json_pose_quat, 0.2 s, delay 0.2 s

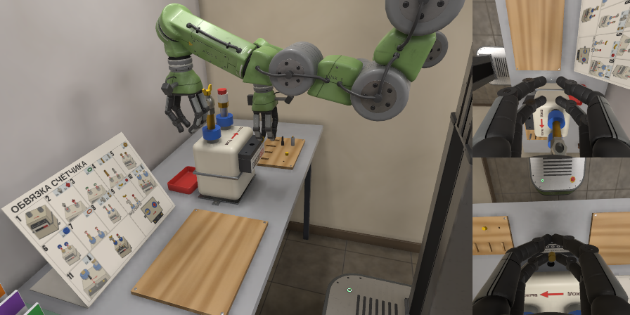R 442 -66 918, -5 1 -100, 0 100 1, 0, tips 18 -5 146, 18 8 146, -18 14 146, -18 -12 146. L 592 153 1031, 0 1 -100, 100 -1 0, 15, tips 19 15 147, 18 -15 146, -18 -15 146, -18 15 147. Base. Camera 147 891 1370, 35 -81 -46, -93 -36 -7
{"right": {"position": [0.442, -0.066, 0.918], "rotation": [0.027, -0.001, -1.000, -0.004], "gripper": 0.000, "thumb": [0.018, -0.005, 0.146], "index": [0.018, 0.008, 0.146], "middle": [-0.018, 0.014, 0.146], "ring": [-0.018, -0.012, 0.146]}, "left": {"position": [0.592, 0.153, 1.031], "rotation": [0.002, -0.710, -0.705, -0.003], "gripper": 0.015, "thumb": [0.019, 0.015, 0.147], "index": [0.018, -0.015, 0.146], "middle": [-0.018, -0.015, 0.146], "ring": [-0.018, 0.015, 0.147]}, "base": [0.000, 0.000, 0.000]}

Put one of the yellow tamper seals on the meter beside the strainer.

{"right": {"position": [0.474, -0.011, 0.922], "rotation": [0.027, -0.001, -1.000, -0.008], "thumb": [0.018, -0.003, 0.145], "index": [0.018, 0.004, 0.144], "middle": [-0.018, 0.010, 0.145], "ring": [-0.018, -0.007, 0.145]}, "left": {"thumb": [0.019, 0.015, 0.146], "index": [0.018, -0.016, 0.146], "ring": [-0.018, 0.015, 0.146]}}
